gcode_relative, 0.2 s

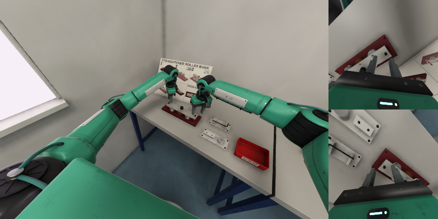R 674 19 89, 3 0 -100, -53 85 -1, 47. L 734 224 89, 6 0 -100, 87 50 5, 36. Base. Camera 134 32 577, 68 27 -68, 37 -93 0

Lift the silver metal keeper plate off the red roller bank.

T1 G91 G1 X-10.2 Y-12.7 Z3.8 A1.1 B-2.6 C-18.8 S47.3
T2 G91 G1 X-7.6 Y-12.6 Z3.2 A1.7 B-3.6 C-19.6 S36.3
